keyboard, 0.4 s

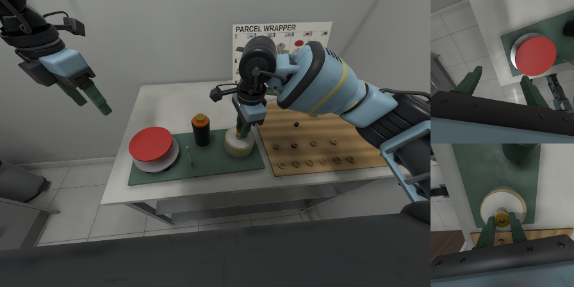R 84 346 300, -1 100 -1, -26 1 97, 27. L -303 232 284, 0 100 0, 92 0 -40, 76. Base. Head -5 54. Camera 455, 0 81 58, 100 0 0

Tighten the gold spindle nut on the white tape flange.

R> z15
